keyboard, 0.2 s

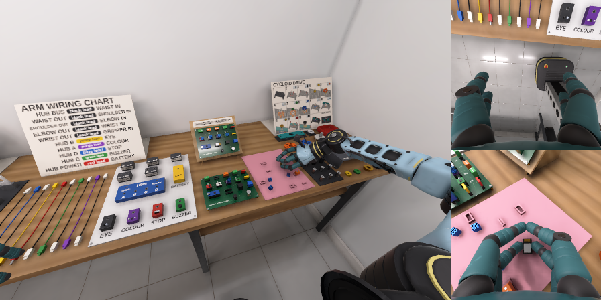R 253 466 488, -67 70 27, 38 0 92, 0, tips 19 -6 131, 19 7 130, -19 17 132, -19 -12 131. L -435 312 51, 0 100 0, 94 0 35, 112, tips 19 66 131, 19 -66 131, -19 -66 131, -19 66 131. Base. Camera 1303, 0 63 77, 100 0 0

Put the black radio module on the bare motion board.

R> a2 r21 w1 k2 e4 l4
